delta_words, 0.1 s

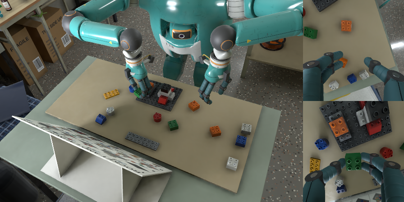R -104 695 673, 0 100 -1, 69 -1 -72, 27, tips 0 -23 145, 12 21 146, -12 22 146. L 167 657 596, 0 100 0, 84 0 54, 44, tips 0 31 146, 12 -30 147, -12 -30 147. Base. Camera 784, -6 75 66, 100 8 0

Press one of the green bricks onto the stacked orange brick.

R right 11 up 2 away 23 ccw 9 close 14t500510497i500491497m500492498 L right 0 open 1t500500500i500500500m500500500 B500500500
